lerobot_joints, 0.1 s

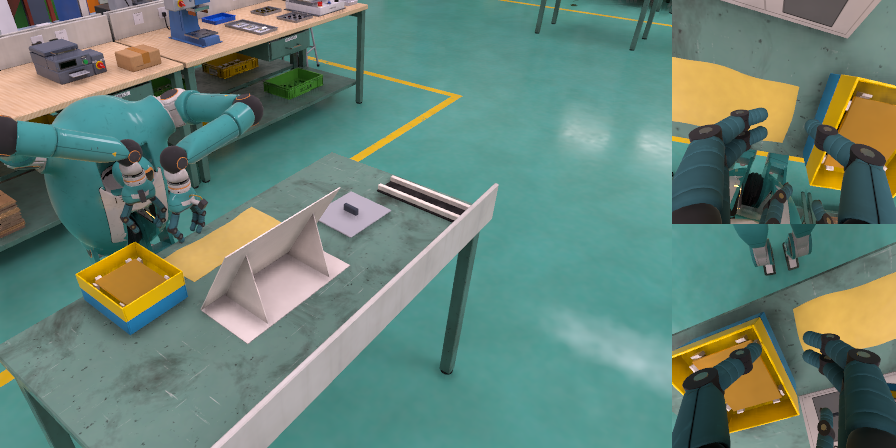R joints 124 47 -101 127 110 -61 13, 296 -42 156, 0 2 -100, 14 99 2, 45, tips 0 -34 145, 12 29 147, -12 29 146. L joints 103 41 -81 101 -79 84 9, 410 29 155, 0 1 -100, 32 -95 -1, 40, tips 0 32 144, 12 -25 145, -12 -26 145. Torso joints 487. Base. Camera 1618 -497 1052, -61 55 -57, 67 74 0
{"right_j1.pos": 124.2, "right_j2.pos": 46.9, "right_j3.pos": -101.2, "right_j4.pos": 126.5, "right_j5.pos": 109.5, "right_j6.pos": -60.6, "right_j7.pos": 13.2, "right_grip.pos": 36, "right_thumb_x.pos": 0.0, "right_thumb_y.pos": -33.6, "right_thumb_z.pos": 145.5, "right_index_x.pos": 11.5, "right_index_y.pos": 28.7, "right_index_z.pos": 146.6, "right_middle_x.pos": -11.5, "right_middle_y.pos": 28.6, "right_middle_z.pos": 146.5, "left_j1.pos": 103.2, "left_j2.pos": 41.2, "left_j3.pos": -81.3, "left_j4.pos": 101.0, "left_j5.pos": -79.0, "left_j6.pos": 83.6, "left_j7.pos": 8.7, "left_grip.pos": 32, "left_thumb_x.pos": 0.0, "left_thumb_y.pos": 31.8, "left_thumb_z.pos": 144.4, "left_index_x.pos": 11.5, "left_index_y.pos": -25.5, "left_index_z.pos": 145.4, "left_middle_x.pos": -11.5, "left_middle_y.pos": -25.9, "left_middle_z.pos": 145.3, "t1.pos": 487.0, "forward.pos": 0.0, "left.pos": 0.0, "turn_left.pos": 0.0}

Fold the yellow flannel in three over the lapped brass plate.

{"right_j1.pos": 122.9, "right_j2.pos": 40.3, "right_j3.pos": -98.3, "right_j4.pos": 121.8, "right_j5.pos": 109.5, "right_j6.pos": -61.6, "right_j7.pos": 7.1, "right_grip.pos": 35, "right_thumb_x.pos": 0.0, "right_thumb_y.pos": -31.5, "right_thumb_z.pos": 145.4, "right_index_x.pos": 11.5, "right_index_y.pos": 30.5, "right_index_z.pos": 146.5, "right_middle_x.pos": -11.5, "right_middle_y.pos": 30.3, "right_middle_z.pos": 146.4, "left_j1.pos": 102.4, "left_j2.pos": 41.8, "left_j3.pos": -81.2, "left_j4.pos": 101.2, "left_j5.pos": -79.5, "left_j6.pos": 83.9, "left_j7.pos": 2.8, "left_grip.pos": 25, "left_thumb_x.pos": 0.0, "left_thumb_y.pos": 27.6, "left_thumb_z.pos": 144.4, "left_index_x.pos": 11.5, "left_index_y.pos": -26.3, "left_index_z.pos": 145.7, "left_middle_x.pos": -11.5, "left_middle_y.pos": -25.0, "left_middle_z.pos": 144.9, "t1.pos": 487.0, "forward.pos": 0.0, "left.pos": 0.0, "turn_left.pos": 0.0}
